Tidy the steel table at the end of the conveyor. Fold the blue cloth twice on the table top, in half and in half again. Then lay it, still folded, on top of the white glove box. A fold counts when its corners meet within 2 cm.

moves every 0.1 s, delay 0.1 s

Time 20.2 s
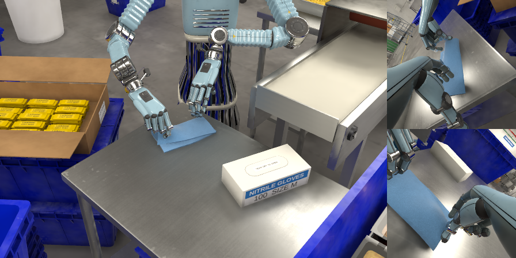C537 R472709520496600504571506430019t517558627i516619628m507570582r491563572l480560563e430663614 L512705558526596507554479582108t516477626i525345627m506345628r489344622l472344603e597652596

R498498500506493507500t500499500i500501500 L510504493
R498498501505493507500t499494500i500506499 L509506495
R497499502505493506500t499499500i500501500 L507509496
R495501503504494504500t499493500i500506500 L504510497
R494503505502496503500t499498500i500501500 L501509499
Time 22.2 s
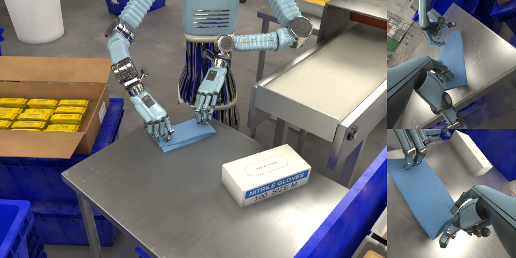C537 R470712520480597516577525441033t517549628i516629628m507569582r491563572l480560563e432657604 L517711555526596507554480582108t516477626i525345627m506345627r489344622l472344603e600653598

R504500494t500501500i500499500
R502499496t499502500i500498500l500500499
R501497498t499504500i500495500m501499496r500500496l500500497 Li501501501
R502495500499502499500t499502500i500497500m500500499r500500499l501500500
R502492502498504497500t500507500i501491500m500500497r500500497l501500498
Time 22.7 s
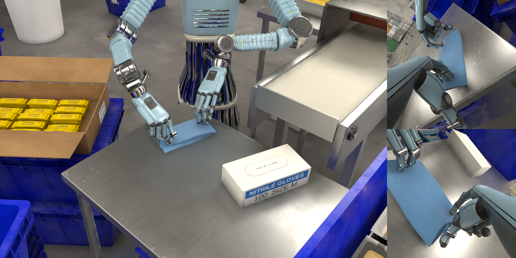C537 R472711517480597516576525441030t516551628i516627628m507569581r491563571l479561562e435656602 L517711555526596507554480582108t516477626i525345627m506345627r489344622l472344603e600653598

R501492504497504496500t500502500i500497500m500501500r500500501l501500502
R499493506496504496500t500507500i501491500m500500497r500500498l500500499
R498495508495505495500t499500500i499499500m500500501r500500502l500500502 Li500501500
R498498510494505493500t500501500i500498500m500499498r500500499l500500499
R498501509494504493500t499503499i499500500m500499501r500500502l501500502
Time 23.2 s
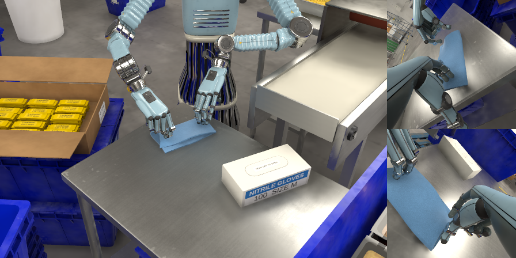C537 R472708519488599510573516433020t517557628i517618628m506570581r491563570l479560561e430660609 L517711555526596507554480582108t516477626i525345628m506345627r489344622l472344603e600653598

R499503508495503494500i500499500
R500502505497502496500
R500501502t499501500i500497500m501499500r499500499l500500499
Rt499501500i500496500m501499497r499500497l500500497
Ri500500499m500499500r500501500l501500500
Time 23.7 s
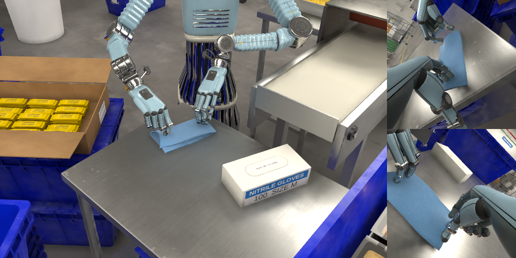C537 R472708522497600503570504429017t517559627i516617628m506569581r491563572l480560563e428664617 L517711555526596507554480582108t516477626i525345627m506345627r489344622l472344603e600653598

Rt499502500i500502500l501500501
hold
hold
R498499497502498503500
R496498493505493506500
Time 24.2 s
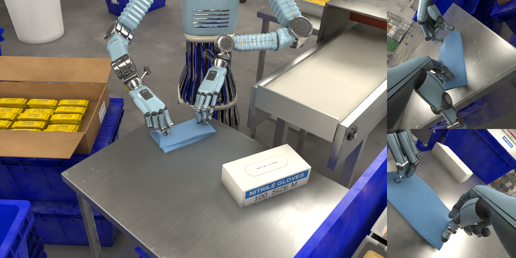C537 R472709522497600503570504429016t517560628i516617628m506569581r491563572l480560562e428664617 L517711555526596507554480582108t516477626i525345627m506345627r489344622l472344603e600653598

R495499489507491507500
R495500488506491507500 Li501500500
R496503491505492507500 Li500500501
R496506495504494505500 Li500499500
R496508499502497503500 Li499500500
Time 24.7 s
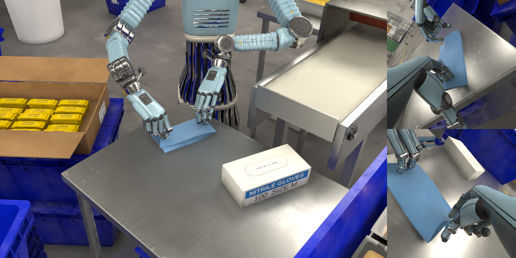C537 R469709518484598512578520441016t517560628i516617628m506569581r491563572l480560562e432656604 L517711555526596507554480582108t516477626i525345627m506345627r489344622l472344603e600653598

R497509503
R498507503
R499504502
R501502500 Li501500500
R502500497
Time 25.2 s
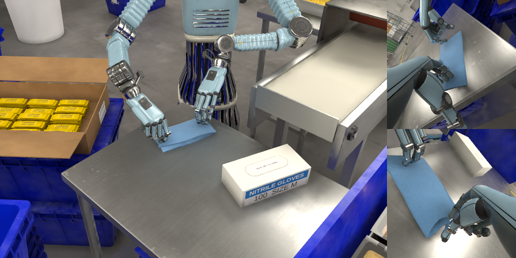C537 R467713518481597514579523444016t517560628i516617628m506569581r491563572l480560562e433656603 L517711555526596507554480582108t516477626i524345627m506345627r489344622l472344603e600653598

R503500495
R505500494500501500500
R506500493500502500500
R505500493500502500500
R505500493500502500500
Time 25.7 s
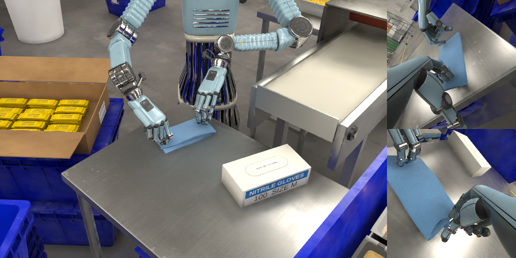C537 R469713515482597514579523443016t517560628i516617628m506569581r491563572l480560562e436656600 L517711555526596507554480582108t516477626i525345627m506345627r489344622l472344603e600653598

R505499493499503500500
R504500495 Li500501500
R502500498
R501497499
R501493499499502499500
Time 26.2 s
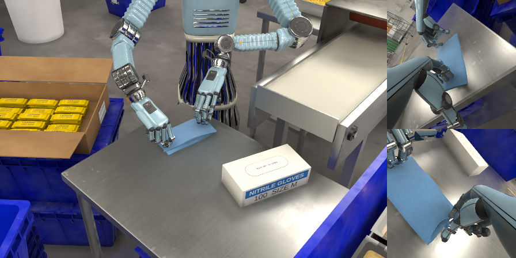C537 R472713512482597514577523440016t517560628i516617628m506569581r491563572l480560562e438655599 L517711555526596507554480582108t516477626i525345627m506345627r489344622l472344603e600653598

R501490501498503498500
R501489503497504496500 Li500501501
R500489505496504495500
R500491508495504495500
R501494507496503496500
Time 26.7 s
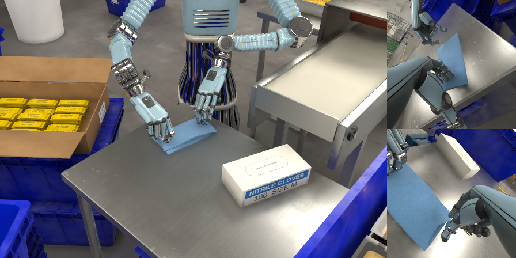C537 R472708513488599511574516435016t517560628i516617628m506569581r491563572l480560562e434657603 L517711555526596507554480582108t516477626i525345627m506345627r489344622l472344603e600653598

hold
hold
R500500500
hold
hold
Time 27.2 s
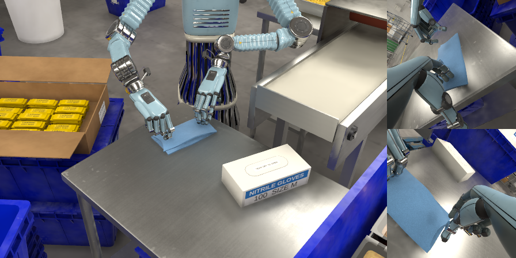C537 R473707515491599507573511432016t517560628i516617628m506569581r491563572l480560562e432659607 L517711555526596507554480582108t516477626i525345627m506345627r489344622l472344603e600653598

R500500500500501499500t499499500i500502500
R499501501499505498500t499497500i500504500
R498503502497509497500t499494500i500506500
R498505503496511497500i500505500m501500500
R499508503495512497500t500494500i500505500
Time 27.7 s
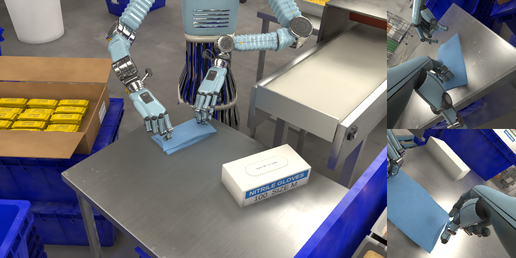C537 R472708515495600505566507425022t517556628i516622628m506569581r491563572l480560562e431661610 L517711555526596507554480582108t516477626i525345627m506345627r489344622l472344603e600653598

R499509503495511496500i500504500
R499510504496510497500
R500511502498506498500t499498500 Li499500500
R500510501
R500508500
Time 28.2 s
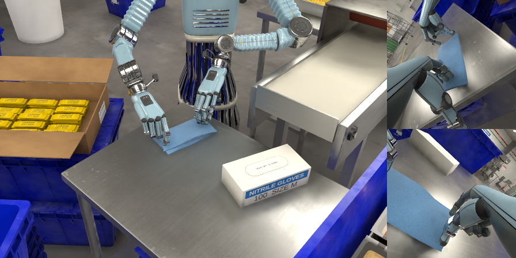C537 R472713516501600499553499415028t517552628i516627628m507569582r491563572l480560562e432668619 L517711555526596507554480582108t516477626i525345627m506345627r489344622l472344603e600653598

R501506500
R501503500 Li501500500
Rt499497500i500502500
R500501500
R501501499t499494500i500505500
R502500498t498494500i500506500
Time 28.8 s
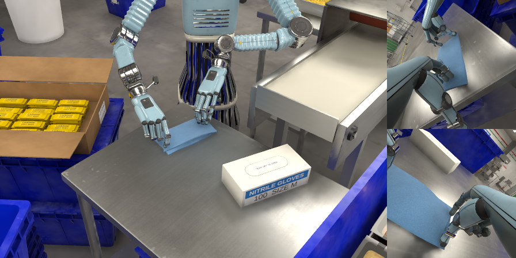C537 R472715516501600499553499415031t517551628i516627628m507569582r491563572l480560562e433669619 L517711555526596507554480582108t516477626i525345627m506345627r489344622l472344603e600653598

R501500498t498492499i500508499
R501501498t499495499i500507499
R502500497t500496499i500508499
R502500497t500497500i500506500 Li500501501
R501500498t500496500i500506500
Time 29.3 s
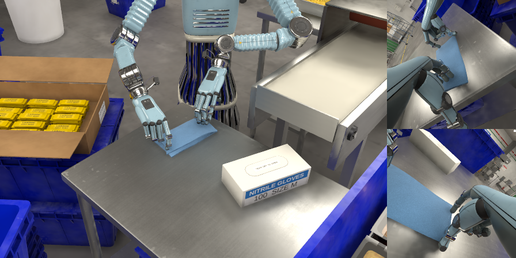C537 R473715515501600499553499415042t516544628i516637627m507569582r491563572l480560562e434669618 L517711555526596507554480582108t516477626i525344627m506345627r489344622l472344603e600653598

R501499498
Ri500502500
R501500499i500500501
Ri500497501
R500497500i500496501
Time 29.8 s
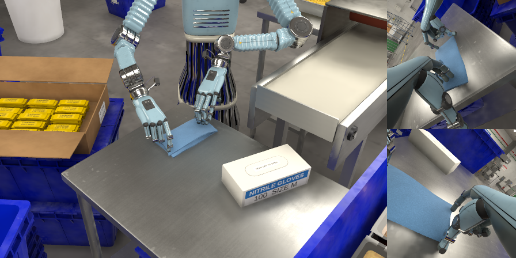C537 R473715514501600499553499415049t516540628i516642627m507569582r491563572l480560562e434668617 L517711555526596507554480582108t516477626i525344628m506345627r489344622l472344603e600653598

R500494500i500496500
R500490500501500501500
R500486500502500502500t500504500i500496500 Li500502500
R500485502502497502500i500495500
R500486505503493502500t500510500i500490500
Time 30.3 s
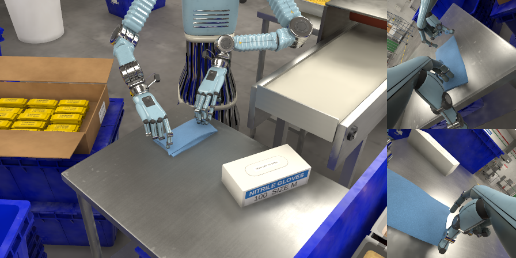C537 R473711514500600501553501415045t516541628i516637628m507569582r491563572l480560562e433667616 L517711555526596507554480582108t516477626i525345627m506345627r489344622l472344603e600653598

R499491509502491502500t500501500i500498500r499500499
R499496511501491501500t500503500i500497500m500499496r499500497l500500497
R501500512501492500500t500509500i500495500m500499500r499500500l501500500
R502502510500493499500t500512500i500488500r500500501l501500501
R502504508500494499500t499512500i500489500 Li501500501
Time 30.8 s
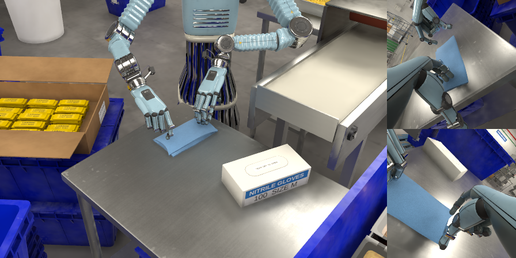C537 R473707519497600503565505424034t517548628i516629628m507570581r490563570l479561561e429664615 L517711555526596507554480582108t516477626i525345627m506345627r489344622l472344603e600653598

R501503505500496500500t499501500i500498500m500499499
R501502503t499502500i500498500m500499496r500500497l500500497
Rt499503499i500498500m500499500r500500499l501500500
Rr500500501l501500501
Rt499504500
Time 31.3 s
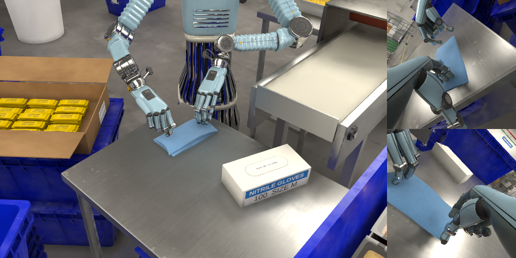C537 R474708521497600502570504428021t517557628i516619628m507570581r491563570l479561561e429664616 L517711555526596507554480582108t516477626i525345628m506345627r489344622l472344603e600653598

Rt499501500i500497500m500499500r500500499l501500500
Rt499501500m500498497r500500496l500500497
Ri500499500m500499500r500500499l500500499 L500499500i500501500
Rt499502500i500502500r500500501l500500501 L500495500
L500490500i500500499e501492495
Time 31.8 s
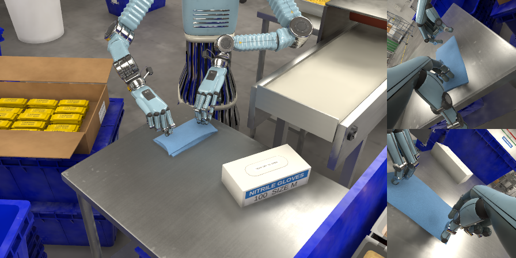C537 R474708521497600503570504428017t517559628i516615628m507569581r491563570l479560561e429664616 L517711555526596507554480582108t516477626i525345628m506345627r489344622l472344603e600653598

L500485500
L500484501i500499500
L500490500
hold
L500499500
